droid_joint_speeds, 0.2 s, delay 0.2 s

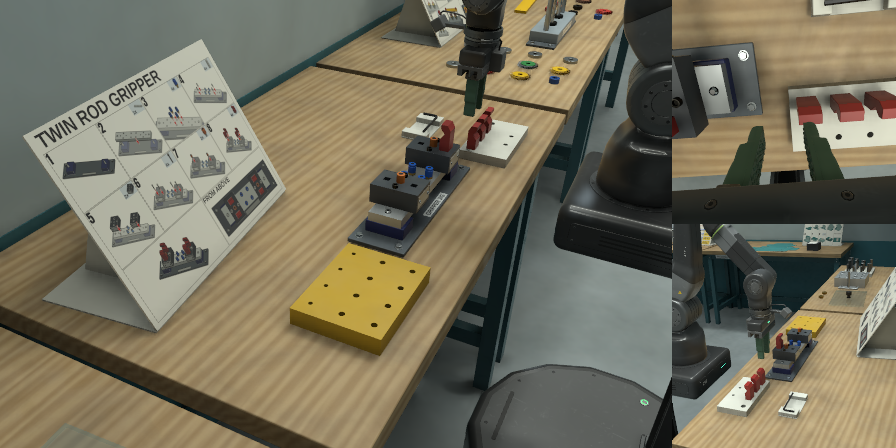R joints -6 21 116 1 43 5, 382 -30 119, 0 1 -100, 1 -100 -1, 34. Torso joints 501. Base. Camera 53 1173 616, 39 -75 -53, -88 -47 1

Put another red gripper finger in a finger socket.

[0.04, 0.25, 0.06, 0.00, -0.32, -0.04, 0.69, 0.000, 0.000, 0.000, 0.00]
